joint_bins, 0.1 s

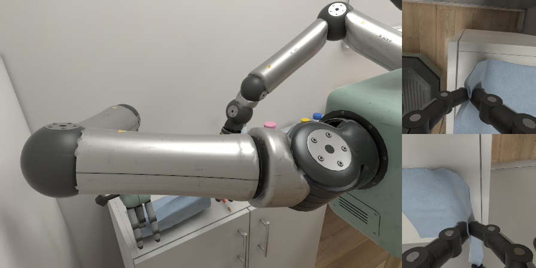R joints 114 -5 -123 97 -28 13 19, 454 197 941, 1 42 -91, -100 1 -1, 0, tips 0 -6 145, 23 78 145, 0 6 148, -23 77 145. L joints 122 70 -134 110 -74 3 -53, 449 436 911, 1 3 -100, 100 0 1, 0, tips 0 10 145, 23 -77 145, 0 -7 147, -23 -78 145. Torso joints 728. Camera -175 542 1510, 78 -39 -49, -48 -88 -5

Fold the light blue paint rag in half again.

127 127 125 120 130 133 124 0 128 128 128 128 128 128 128 128 128 128 128 128 124 122 129 121 131 131 126 0 128 128 128 128 128 128 128 128 128 128 128 128 128
